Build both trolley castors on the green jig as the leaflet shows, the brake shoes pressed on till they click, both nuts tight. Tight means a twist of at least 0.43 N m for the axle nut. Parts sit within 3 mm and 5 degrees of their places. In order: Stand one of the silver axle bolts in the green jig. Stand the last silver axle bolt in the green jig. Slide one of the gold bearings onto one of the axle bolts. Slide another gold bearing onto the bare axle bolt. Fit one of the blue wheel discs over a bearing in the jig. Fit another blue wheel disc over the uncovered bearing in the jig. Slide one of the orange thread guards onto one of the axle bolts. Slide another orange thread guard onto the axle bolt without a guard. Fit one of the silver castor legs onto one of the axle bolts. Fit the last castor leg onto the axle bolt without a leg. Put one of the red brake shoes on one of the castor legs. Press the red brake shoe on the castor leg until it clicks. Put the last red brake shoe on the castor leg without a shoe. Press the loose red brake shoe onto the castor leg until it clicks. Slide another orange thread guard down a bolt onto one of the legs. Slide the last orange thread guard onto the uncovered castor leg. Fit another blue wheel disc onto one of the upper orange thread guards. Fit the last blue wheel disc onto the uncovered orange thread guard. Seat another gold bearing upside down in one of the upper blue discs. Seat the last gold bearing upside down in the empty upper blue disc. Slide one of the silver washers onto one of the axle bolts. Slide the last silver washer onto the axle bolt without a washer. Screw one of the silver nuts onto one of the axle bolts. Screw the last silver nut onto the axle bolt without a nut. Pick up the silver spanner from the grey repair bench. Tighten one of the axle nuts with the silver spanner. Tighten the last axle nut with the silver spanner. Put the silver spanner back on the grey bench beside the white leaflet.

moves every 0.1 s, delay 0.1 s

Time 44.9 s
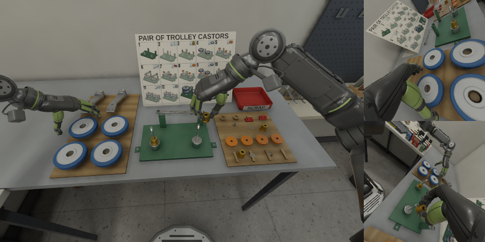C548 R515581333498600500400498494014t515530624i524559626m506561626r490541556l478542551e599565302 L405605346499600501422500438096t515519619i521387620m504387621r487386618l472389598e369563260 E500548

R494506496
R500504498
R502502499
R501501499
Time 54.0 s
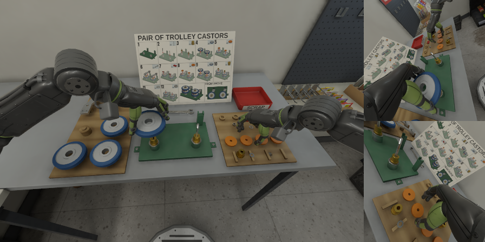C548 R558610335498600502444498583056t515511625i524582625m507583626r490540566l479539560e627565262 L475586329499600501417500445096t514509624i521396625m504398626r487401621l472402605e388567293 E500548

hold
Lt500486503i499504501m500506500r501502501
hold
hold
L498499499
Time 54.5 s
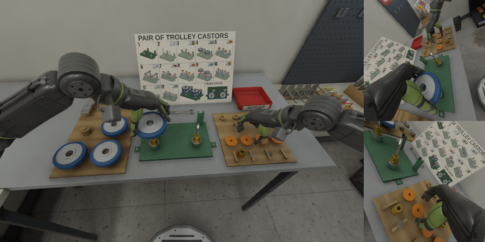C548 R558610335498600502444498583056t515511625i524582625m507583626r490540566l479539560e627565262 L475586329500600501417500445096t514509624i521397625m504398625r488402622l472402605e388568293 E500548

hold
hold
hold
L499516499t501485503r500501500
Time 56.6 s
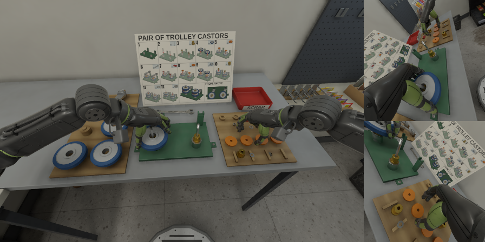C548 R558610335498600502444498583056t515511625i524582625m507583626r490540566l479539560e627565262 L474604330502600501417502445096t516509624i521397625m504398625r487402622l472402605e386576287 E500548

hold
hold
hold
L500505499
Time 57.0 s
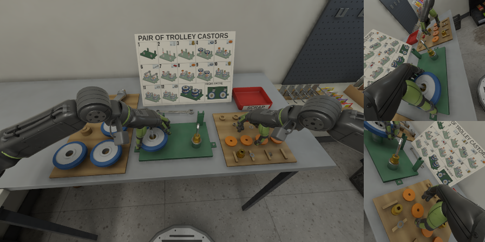C548 R558610335498600502444498583056t515511625i524582625m507583626r490540566l479539560e627565262 L474605330502600501417502445096t515509624i521397625m504398625r487402622l472402605e386576287 E500548

L500510499t499489503i499502501m501504501l501501501
L500508499t500496501i500501500m500501500l500500501
Lt500501500i500499500m500499500r500499500l500499499
Lt500502499i500497499m500497500r500496500l500498499
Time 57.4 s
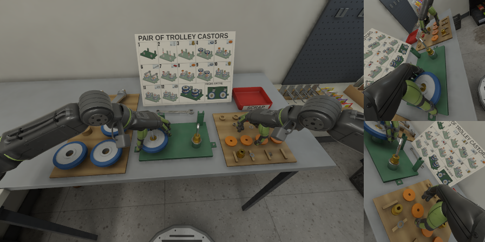C548 R558610335498600502444498583056t515511625i524582625m507583626r490540566l479539560e627565263 L474607330502600501417502445096t515510624i521397625m504398625r488402622l472402606e386578287 E500548

L499502499499500500500t500504498i500494497m500495499r500494500l499493496
Lt500509496i500492496m500491497r500488497l500491495
Lt500507497i500495497m500493497r500490497
L500498498t500503498r500493497
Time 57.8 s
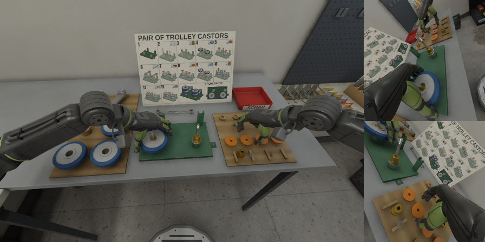C548 R558610335498600502444498583056t515511625i524582625m507583626r490540566l479539560e627565262 L474608330502600500417501445096t515517621i521389621m504390623r487392620l472396603e386578286 E500548

Ll500496497
Lt502500500l499496497
hold
Lt499500500
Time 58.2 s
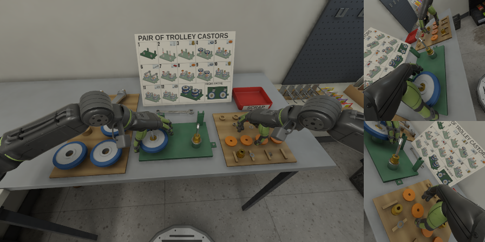C548 R558610335498600502444498583056t515511625i524582625m507583626r490540566l479539560e627565262 L474608329502600500417501445096t517518620i521388621m504388622r487387618l473393601e386578286 E500548

hold
L499498499
L499489499
L499479499
L500472499
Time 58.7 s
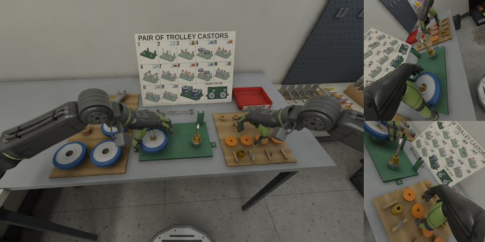C548 R558610335498600502444498583056t515511625i524582625m507583626r490540566l479539560e627565262 L474605329502600500417501445096t515518620i521388621m504388622r487387618l472393601e386577287 E500548

L500469500
L500467500
L499469500t500502499i500498499m500498499r500499499l500496497
L492479502
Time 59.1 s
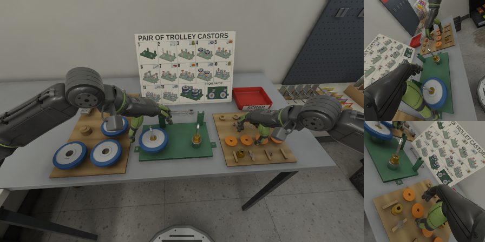C548 R558610335498600502444498583056t515511625i524582625m507583626r490540566l479539560e627565262 L474592330502600500417502445096t515518620i521388621m504388622r487387618l472393600e387572290 E500548

L483492507500499500500m500499499
L468507514500498501500r500499500l499496497
L455519521501497501500e478499472
L449524523501496500500
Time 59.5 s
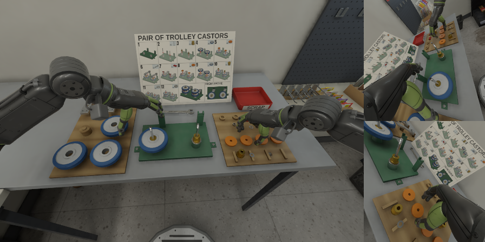C548 R558610335498600502444498583056t515511625i524582625m507583626r490540566l479539560e627565262 L465591334501600500418501443096t515520619i521387620m504387621r487386617l473390599e383569287 E500548

L448524523501496501500
L450523523501497501500
L454521522501497501500
L465516516
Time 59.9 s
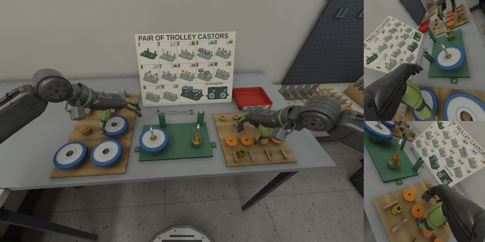C548 R558610335498600502444498583056t515511625i524582625m507583626r490540566l479539560e628565262 L443602345500600501421501439096t515520619i521387620m504387621r487386618l472390598e376570276 E500548

L477510510500499501500
L489504505
hold
hold
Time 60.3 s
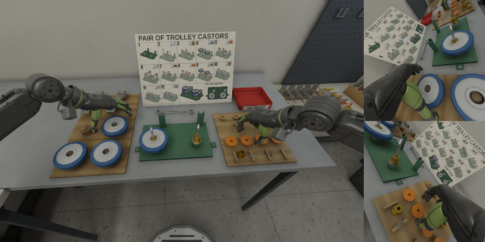C548 R558610335498600502444498583056t515511625i524582625m507583626r490540566l479539560e628565262 L434606349500600501421501438096t515520619i521386620m504387621r487386618l472390598e374570273 E500548

hold
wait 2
L501499498
hold
hold
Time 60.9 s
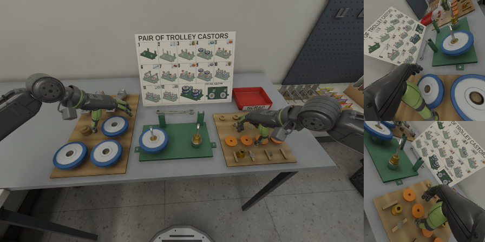C548 R558610335498600502444498583056t515511625i524582625m507583626r490540566l479539560e628565262 L435606349500600501422500438096t515520619i521386620m504387621r487386618l472390598e374570273 E500548

hold
L500505499
L500511499
L500513499
L500511499
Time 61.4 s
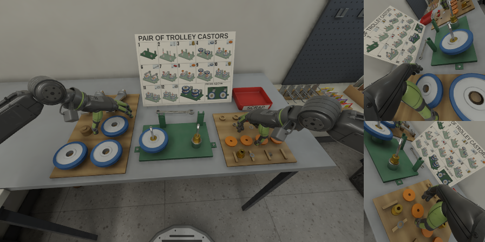C548 R558610335498600502444498583056t515511625i524582625m507583626r490540566l479539560e628565262 L435608349500600501422500438096t515520619i521386620m504387621r487386618l472390598e374571272 E500548

L501507498
hold
L500499499
Lt500495503i500505503m500505503r500506503l500509506
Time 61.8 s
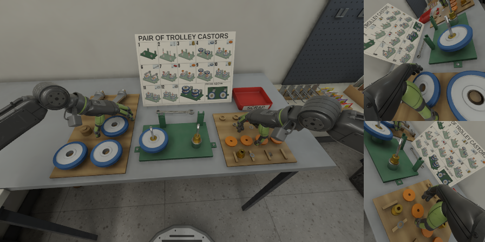C548 R558610335498600502444498583056t515511625i524582625m507583626r490540566l479539560e628565262 L435612348499600501422500438096t515520619i521386620m504387621r487386618l472390598e375572272 E500548

hold
Lt500494503i500506503m500505503r500505503
Lt500493503i500506503m500505502r500505502l500504502
Li500505502m500505501r500505501l500504502
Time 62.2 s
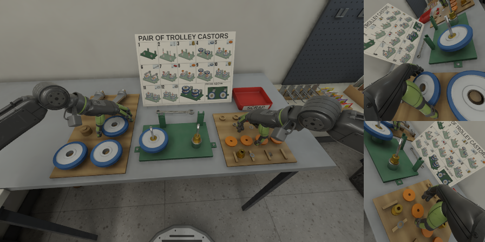C548 R558610335498600502444498583056t515511625i524582625m507583626r490540566l479539560e628565262 L435612348500600501422500438096t515515622i521392623m504391624r487391621l472398604e374572272 E500548

Lt500496501m500505500r500505500l500502501
Lt500502500i500503501m500505500r500505500l500498499
Li500498499m500506500r500505500l500501500
Lt500493502i500504501m500501500r500506500l500502501
Lt500484504i500506502r500504500
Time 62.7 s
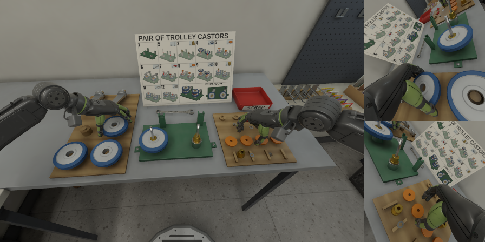C548 R558610335498600502444498583056t515511625i524582625m507583626r490540566l479539560e627565262 L435612349499600501422500438096t515513623i521396625m504399625r487400622l472401605e374572272 E500548

Lt500479504i500509503m500502501
Li499509502m500505501r500503500
Li499511503
hold
Lr501504501
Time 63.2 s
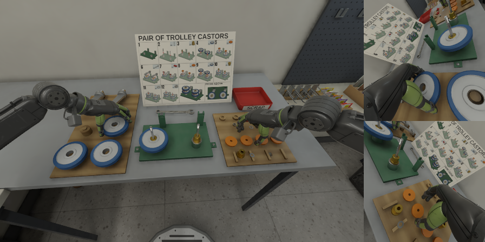C548 R558610335498600502444498583056t515511625i524582625m507583626r490540566l479539560e628565262 L435611349500600501422500438096t516508624i521397625m504398625r487402621l472403606e375572272 E500548

L500495499
L500488499
L501477499
L502468499
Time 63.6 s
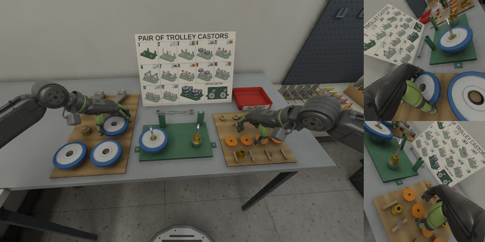C548 R558610335498600502444498583056t515511625i524582625m507583626r490540566l479539560e628565262 L435610348500600501421500438096t516509624i521397625m504398625r487403622l472403606e374571272 E500548

L509459498
L521452495t498483503r501502500
L535455492500501500500e510488523
L547467489
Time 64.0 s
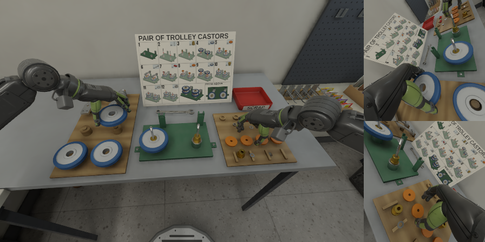C548 R558610335498600502444498583056t515511625i524582625m507583626r490540566l479539560e628565262 L439593348500600501422501438096t516509624i521397625m504398626r487403622l472403606e376567277 E500548

L556481487500502500500
L559491486
L560497486500502500500
L560499486500503499500
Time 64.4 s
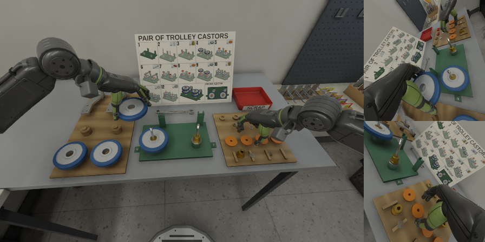C548 R558610335498600502444498583056t515511625i524582625m507583626r490540566l479539560e627565262 L462584343499600501420500440096t514509624i521398625m504398626r488402622l472403606e385566290 E500548

L560499486
L560499485501502500500t501483503i499509502m501504500
L560499485501502500500
L559499486500502499500e548495526
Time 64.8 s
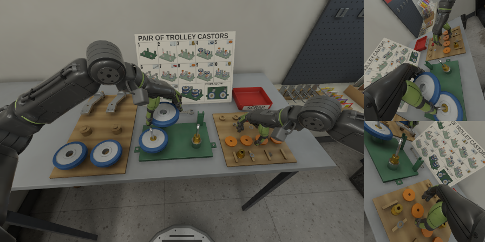C548 R558610335498600502444498583056t515511625i524582625m507583626r490540566l479539560e627565262 L488584337499600502418500442096t514509624i521398625m504398625r488402622l472403606e401567304 E500548

L550502488500502499500
L535508491
L519509494
L507505497
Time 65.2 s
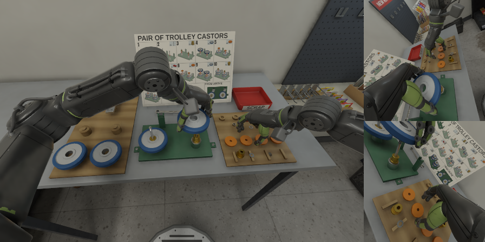C548 R558610335498600502444498583056t515511625i524582625m507583626r490540566l479539560e627565262 L509586332499600502417500444096t515510624i521398625m504399625r488403622l472403606e418566312 E500548

hold
hold
hold
Lt502481503m500502500r500502500
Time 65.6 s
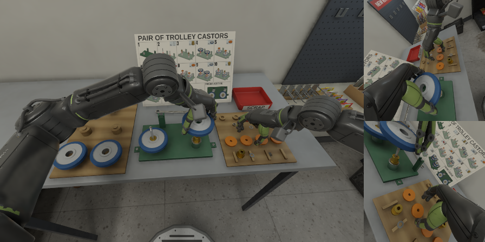C548 R558610335498600502444498583056t515511625i524582625m507583626r490540566l479539560e627565262 L512588332500600502417501444096t515510624i521398625m504399625r488403622l472403606e420567313 E500548

hold
L497498499
hold
hold
hold
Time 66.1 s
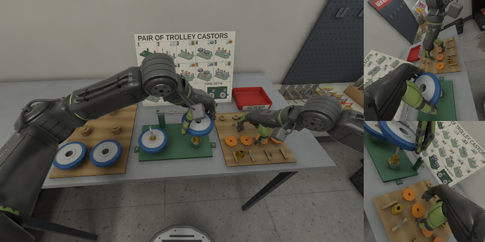C548 R558610335498600502444498583056t515511625i524582625m507583626r490540566l479539560e627565262 L511588332500600502417501444096t516509624i521398625m504399625r487403622l472403606e420567312 E500548

L499516498t499482503m500503500r500503500
L499531498
L499532499
L499523499
